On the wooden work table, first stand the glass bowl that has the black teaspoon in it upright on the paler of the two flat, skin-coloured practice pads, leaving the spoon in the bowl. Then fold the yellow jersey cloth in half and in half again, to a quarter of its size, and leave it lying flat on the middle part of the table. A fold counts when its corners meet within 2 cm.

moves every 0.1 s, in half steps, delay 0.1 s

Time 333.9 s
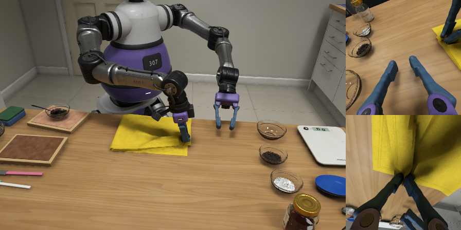C532 R517648449520598500502500600003e433596484 L552641459490557419401501513029e557596583

hold
R500500498
R500500496502500498500
R501500492
R499502486504500496500
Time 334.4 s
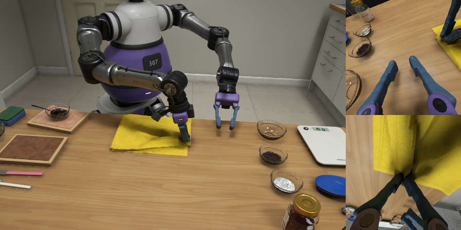C532 R517648448521598501502499600003e434596484 L552641459490557419401501513029e557596583

R499500484506500496500
R499502484506502496500
R499500484504502496500
R499500484504500496500
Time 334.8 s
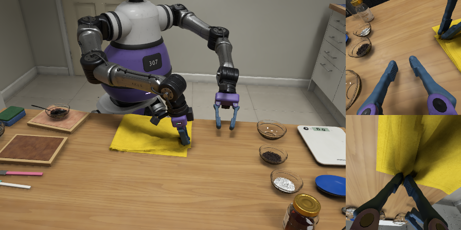C532 R517648445524597505503494600003e435596484 L552641459490557419401501513029e557596583

R499502484504500496500
R499502486504500496500
R499504488
R501504492
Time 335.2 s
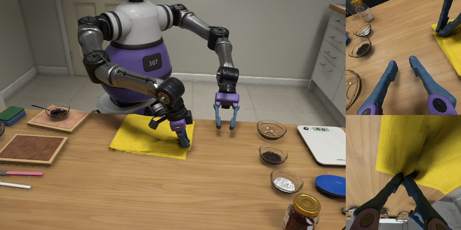C532 R517648441526596508503491600003e438596485 L552641459490557419401501513029e557596583

hold
R500502498
hold
hold
R500502500 L483498507502500500500
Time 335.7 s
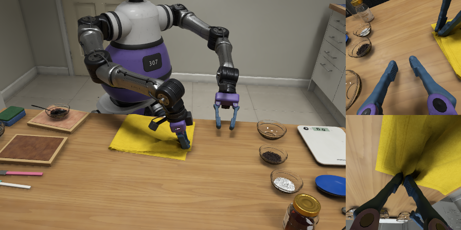C532 R517649441526596508503491600003e439596485 L552641459490557419401501513029e557596583

L463494515e516466505
L442490523504500498500
L425492530506500498500
L419496532506500500500
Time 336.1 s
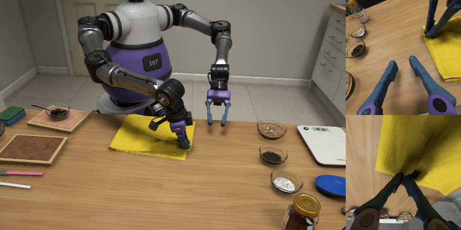C532 R517649441526596508503491600003e439596485 L540639464490560420401501513029e560586584

L421500530506500502500
L422504526
L426508520
L447516514500500500500
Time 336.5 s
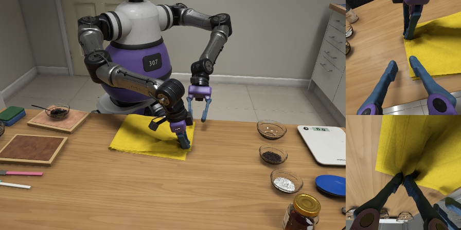C532 R517649441526596508503491600003e439596485 L525640469490561422401500513029e559582584

L469528510
L486532505
L496528500
L500520500
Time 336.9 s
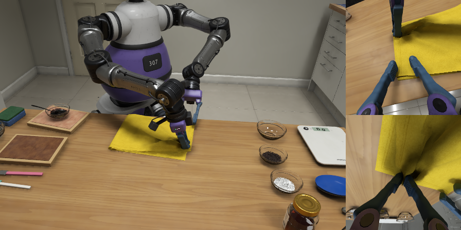C532 R517649441526596508503491600003e439596485 L519645471490561422401500513029e558586582

L502514500
L502508500
hold
hold
L500504500
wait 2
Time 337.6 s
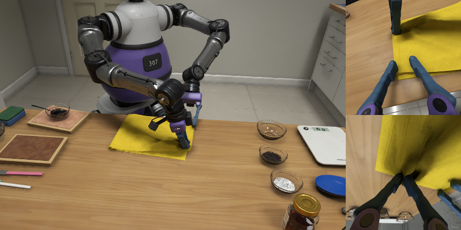C532 R517649441526596508503491600003e439596485 L519648471490561422401501513029e558588582

R500500498
R498498494500502498500
R499498492500504496500
R497500490500506496500
R497500488500506498500
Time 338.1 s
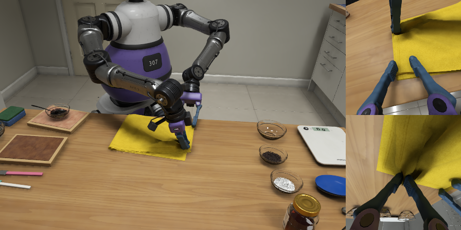C532 R516648440528596507505491599003e438596485 L519648471490561422401501513029e558588582

R497500488500504498500 L500506500
R499500490500504496500
R497502488500504496500
R497502488500504496500
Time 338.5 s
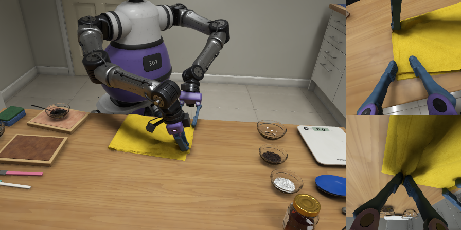C532 R516648437531595506508491599003e437596485 L519648471490561422401501513029e558588582

R497502488498506498500
R497500490498504498500
R496500494500502498500
R498502496
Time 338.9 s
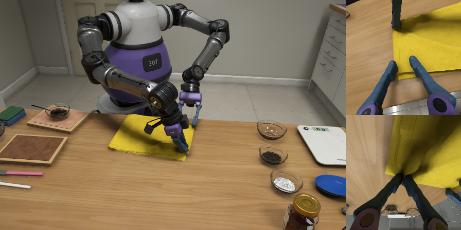C532 R515648435533594505511491599003e436596485 L519648471490561421401501513029e558588582

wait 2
R500500498
hold
R500502496
R498506496
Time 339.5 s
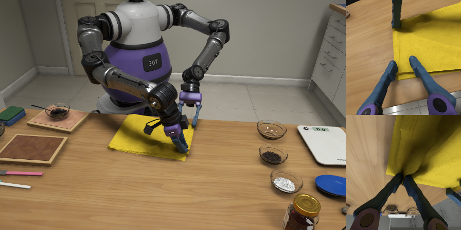C532 R515648435533594505511491599003e437596485 L519648471490561421401501513029e558588582

hold
hold
hold
R500502498500502500527
hold
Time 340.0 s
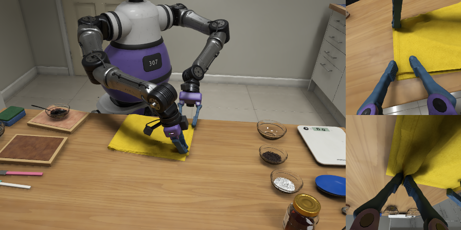C532 R515649435533594505511491599003e437597485 L519648471490561421401501513029e558588582

hold
hold
hold
hold
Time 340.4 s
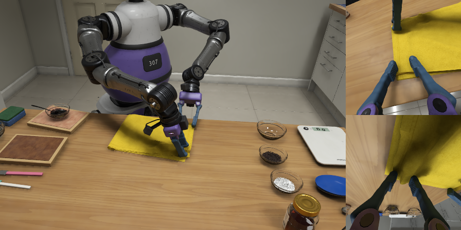C532 R515649434533594505512491599030e437597485 L519648471490561421401501513029e558588582

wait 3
R500502498
hold
hold
R500502500
hold
hold
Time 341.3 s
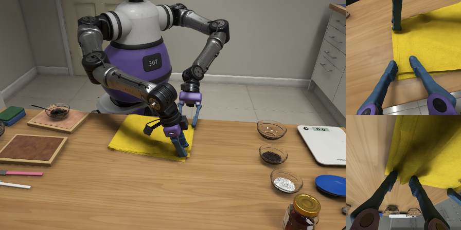C532 R515649434533594505512491599030e437597485 L519648471490561421401501513029e558588582

R500502496500500498516
R498502494
R499502492500500498500
R499502492500500498500
R498502494500500496500
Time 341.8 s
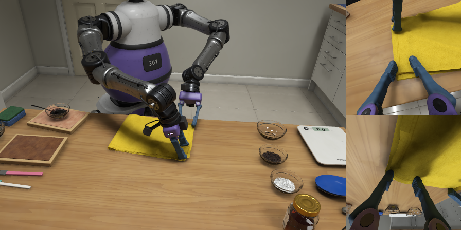C532 R515648433535594505512491599046e437597485 L519648471490561421401501513029e558588582

R498502494
hold
R500504496
hold
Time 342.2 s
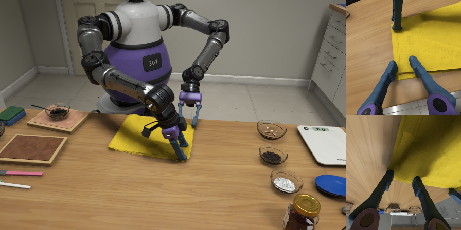C532 R514648432536593505511491599046e436597485 L519648471490561421401501513029e558588582

hold
hold
R500498500e494494500 L502498500
R500494500e496490498 L502490500
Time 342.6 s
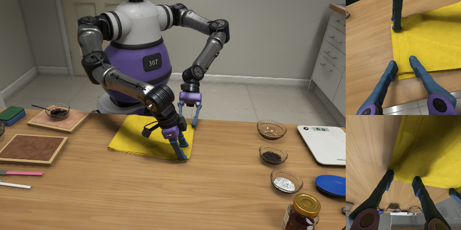C532 R515648432536593505511491599046e436596485 L519648471490561421401501513029e558588582

R500486498 L500478500
R502480500 L500466500
R502478502 L512464495
R500478500 L527468486498498500500
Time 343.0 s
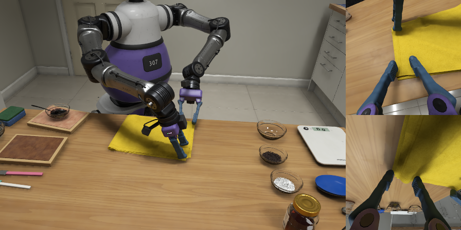C532 R515646432536593505511491599046e436595484 L519643471490561422401501513029e558585583

R498478500498500500500 L548482478494498502500
R496480502496500500500 L562498471490498501500e504504502
R494478504494498500500 L571506467490498501500
R492478503494498500500 L569506465490498501500
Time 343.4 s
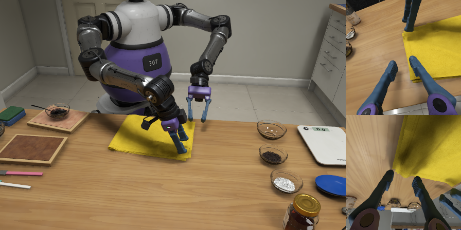C532 R514640432536593503511493599046e433592483 L531639465491557419401500512029e559584583

R490478505494500500500 L571506465490498501500
R492478505492498499500 L569506467492498501500
R492482505494498500500 L556504474492498499500
R494488504496500500500 L539504483
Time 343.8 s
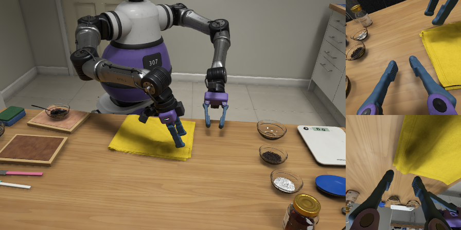C532 R512635433537593498510498599046e427591481 L546640458491552415401500510029e557592582

L521502490498500500500
hold
hold
L500500500
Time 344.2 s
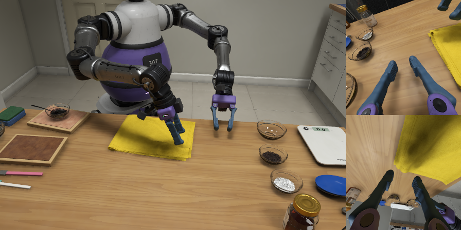C532 R511634434537593497510500599046e426591481 L550641457491550414401500510029e556595582

hold
R502500502500498500479
R510502503502500500500
R520506506504502502500
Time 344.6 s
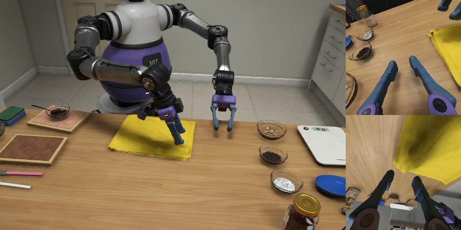C532 R512634434537593497510499600036e426591481 L550641457492550414401500510029e556595582

R529508510504502504500
R539510513506502504500
R541512513506502504500
R541512513506502504500
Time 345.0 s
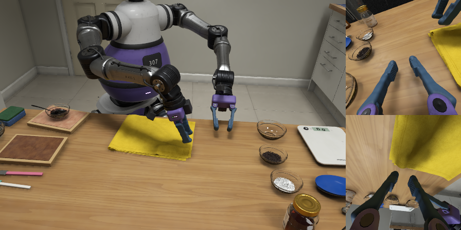C532 R519636436534594500511495599025e435591483 L550641457492550414400500510029e556595582

R531516511504504504500
R523522508504502504500
R512526503
R504524502
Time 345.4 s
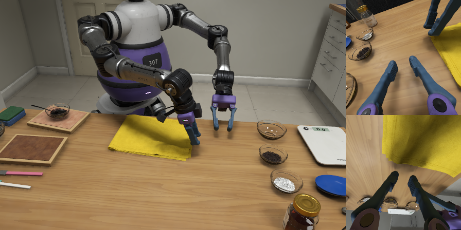C532 R525641439531595503513492599025e446591488 L550641457492550414400500510029e556595582

R498524500
R498522500
R500518500
R500512500
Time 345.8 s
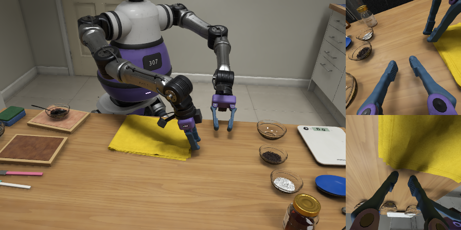C532 R525646439531595503513492599025e447593489 L550641457492550414401500510029e556595582

R500506500
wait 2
R500500500
hold
R496500500
R494500502
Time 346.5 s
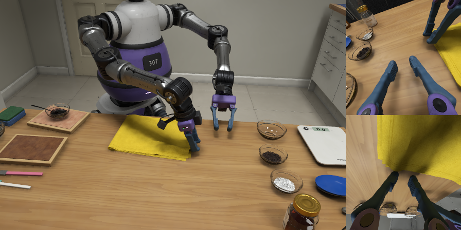C532 R525647439531595503513493599025e447594489 L550641457492550414401500510029e556595582

R490500501
R486500499
R484500499
R486500501
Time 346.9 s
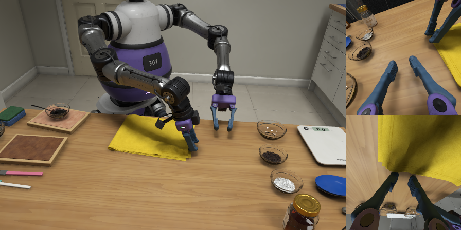C532 R523647439531595503513493599025e443595487 L550641457491550414401500510029e556595582

R490498501
R492498499
R496500500
hold
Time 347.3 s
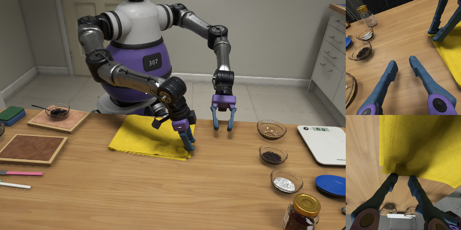C532 R520647439531595503513493599025e440595486 L550641457491550414401500510029e556595582

hold
R500500496
R499500490
R499500488
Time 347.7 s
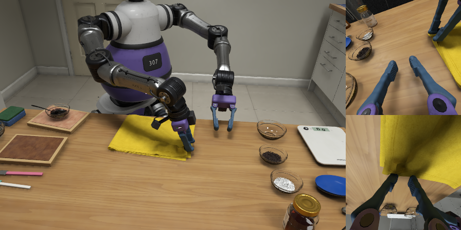C532 R520647438531595503513492599025e441595486 L550641457492550414400500510029e556595582

R499500490
R498500494
hold
hold
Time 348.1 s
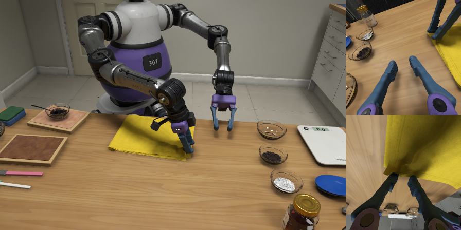C532 R520647436531595503513492599025e442595487 L550641457492550414401500510029e556595582

R498498500
R496498500
R492500501
R492500503
R494502506e480500494
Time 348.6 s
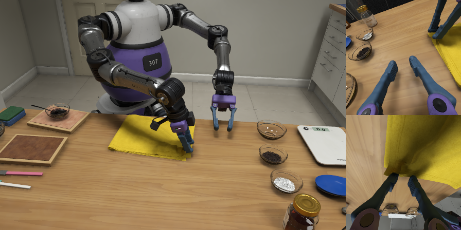C532 R519646436531595503513493599025e440595486 L550641457491550414401500510029e556595582

R499504510e484496495
R499504508e490500497
R500502506
hold
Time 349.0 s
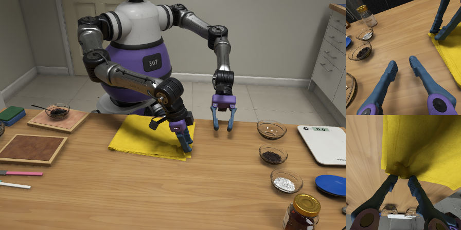C532 R518647438531595503513493599025e437595485 L550641457492550414401500510029e556595582

hold
hold
R502502502
hold
R502504504
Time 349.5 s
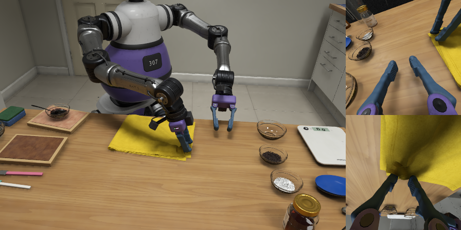C532 R518648438531595503513493599025e437595485 L550641457492550414401500510029e556595582

R502504504
R502506502
R502508500
hold
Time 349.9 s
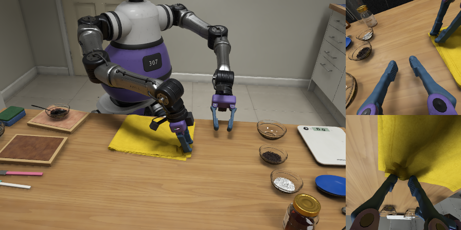C532 R519649439531595503513493599025e437596485 L550641457491550414401500510029e556595582

R500504500
hold
hold
R500506500498500500500
R502506500494500500500
